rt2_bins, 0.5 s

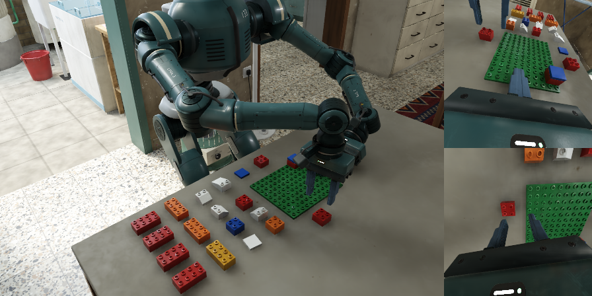R 595 -128 58, 1 -3 -100, -99 -17 0, 44. L 514 -10 21, -1 -92 -40, -100 1 -1, 0. Base. Camera 952 -687 626, -66 50 -56, 63 78 -4

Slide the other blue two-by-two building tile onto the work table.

0 92 149 130 129 129 201 152 128 128 128 128 128 128 255 128 128 128
